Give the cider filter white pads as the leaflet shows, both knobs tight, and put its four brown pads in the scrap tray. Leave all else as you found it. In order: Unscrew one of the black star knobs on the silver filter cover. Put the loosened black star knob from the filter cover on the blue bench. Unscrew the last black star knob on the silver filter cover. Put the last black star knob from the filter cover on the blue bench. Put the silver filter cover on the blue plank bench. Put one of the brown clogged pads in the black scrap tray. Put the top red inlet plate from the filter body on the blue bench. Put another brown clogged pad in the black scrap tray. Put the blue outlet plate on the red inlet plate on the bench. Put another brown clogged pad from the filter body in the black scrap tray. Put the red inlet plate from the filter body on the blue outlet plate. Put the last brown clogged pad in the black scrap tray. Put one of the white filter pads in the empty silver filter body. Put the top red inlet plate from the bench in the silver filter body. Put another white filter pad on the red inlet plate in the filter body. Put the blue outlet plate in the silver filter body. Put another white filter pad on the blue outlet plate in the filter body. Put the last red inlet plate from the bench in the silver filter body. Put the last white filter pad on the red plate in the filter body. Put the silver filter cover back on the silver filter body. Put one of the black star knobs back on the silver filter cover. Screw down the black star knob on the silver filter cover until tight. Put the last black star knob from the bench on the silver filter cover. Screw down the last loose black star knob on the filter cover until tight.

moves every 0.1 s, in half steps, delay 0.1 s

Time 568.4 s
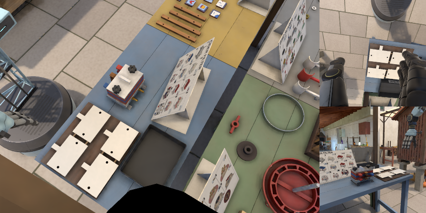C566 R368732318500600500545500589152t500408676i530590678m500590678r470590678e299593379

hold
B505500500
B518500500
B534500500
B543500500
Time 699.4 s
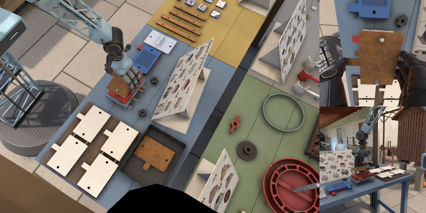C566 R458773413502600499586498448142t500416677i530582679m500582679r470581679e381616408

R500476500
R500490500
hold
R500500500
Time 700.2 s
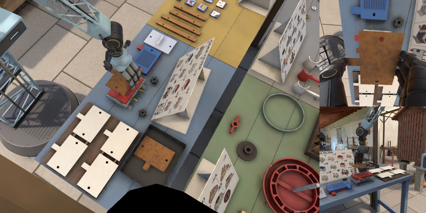C566 R459767411501600499587498451142t500416677i530582679m500582679r470581679e378614407

R532486418500460500500e499518429
R543504394500450500500
R550516378500442500500
R553524372500438500500
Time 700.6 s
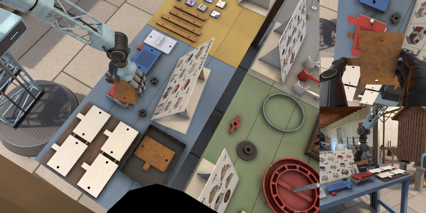C566 R468766391501600499599499483142t500416677i530582679m500582679r470581679e380621391

R556528371501438498500
R556530371501438498500
R556528371501438498500
R557526374501438498500
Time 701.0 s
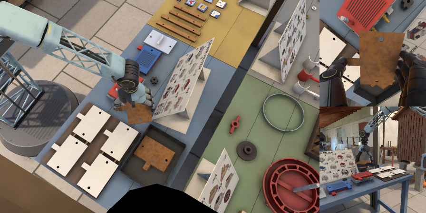C566 R477772369501600501598499522142t500416677i530582679m500582679r470581679e383632376

R556526371501438498500
R556526371499438497500
R556526371499438497500
R552528383499442497500
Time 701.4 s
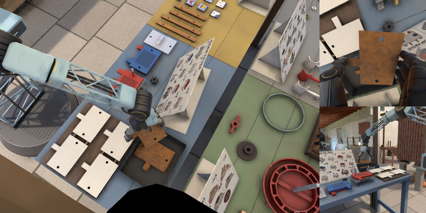C566 R489777343501600502579498561142t500416677i530582679m500582679r470581679e386651360

R544530401498452499500
R535544428496462498500
R527564451497474497500
R516584470499484497500
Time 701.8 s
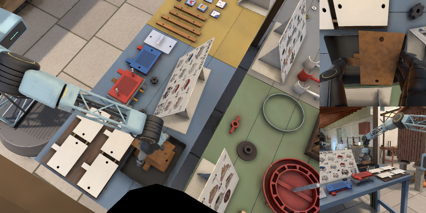C566 R497786323501600503554498584142t500416677i530582679m500582679r470581679e393678353

R507590484498492499500
R502578496
R501556503
R501530503
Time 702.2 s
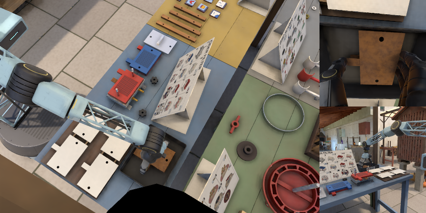C566 R498801320500600502551498586142t500416677i530582679m500582679r470581679e395690353

R501512503
hold
hold
Rt500504501i500498501m500498501r500498501
R499504502t500501500i500499500m500499500r500499500
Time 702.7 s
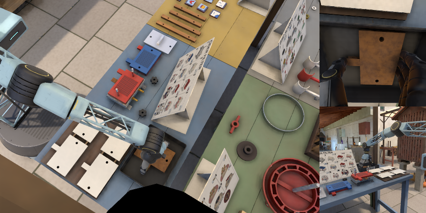C566 R498803320501600502551498586144t500416677i530583679m500583679r470583679e395691353

R499502502t500499500i500501500m500501500r500501500
R499496502
R498468504t500499500i500501500m500501500r500501500
R495434511500504500500t500499500i500501500m500501500r500501500e486446492
R489406530500514500500t500495500i500505500m500505500r500505500
R479402552500526500500t500494500i500506500m500506500r500506500
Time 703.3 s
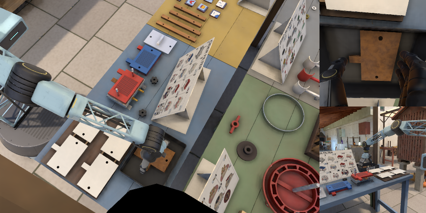C566 R498797321501600501552498586146t500415677i530584679m500584679r470584679e394686353

R472408573500538500500t500494499
R464418589499548502500i500502500m500502500r500502500
R461424601501554503500
R458424608501558503500
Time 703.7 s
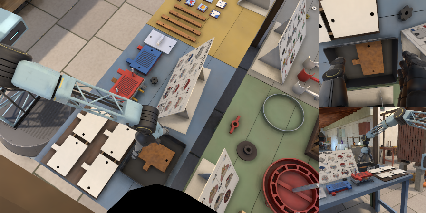C566 R492777337502600500574499567152t500408676i530590678m500590678r470590679e387655358

R455430616502562501500
R451440623501564503500
R451462629501564503500
R449480633503564503500
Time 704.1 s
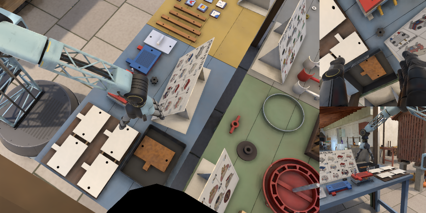C566 R482764361502600499596499529152t500408676i530590678m500590678r470590679e382633373

R447502632503564503500e492442577
R448518630501562503500e500456579
R451536629501560503500
R453546628501558503500
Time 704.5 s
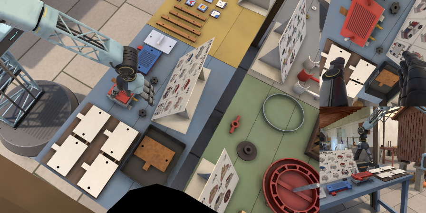C566 R472765387501600499599499485152t500408676i530590678m500590678r470590679e382623390

R460556609501552503500
R465568587502542501500
R475578555502528501500
R485582528500514500500
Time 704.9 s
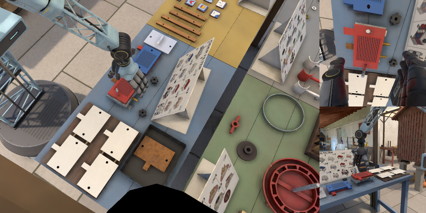C566 R464777408500600500588500452152t500408676i530590678m500590678r470590679e387624403

R495572511500506500500
R498554504
R500528500
hold
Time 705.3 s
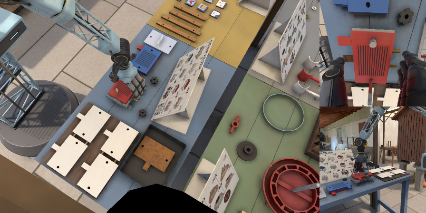C566 R463790410499600500585501448152t500408676i530590678m500590678r470590679e392630404

R500500500
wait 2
Rt500502500i500498500m500498500r500498500
R499500497t500506500i500494500m500494500r500494500
Rt500509500i500491500m500491500r500491500
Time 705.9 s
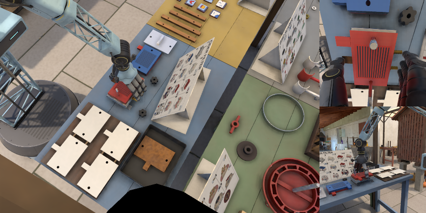C566 R463791410499600500586501448152t500408676i530589679m500589679r470589679e392630404

Rt500511500i500490499m500490499r500490499
Rt500511500i500490499m500490499r500490499
Rt500510500i500490499m500490499r500490499
Rt500497500i500490500m500490500r500490500
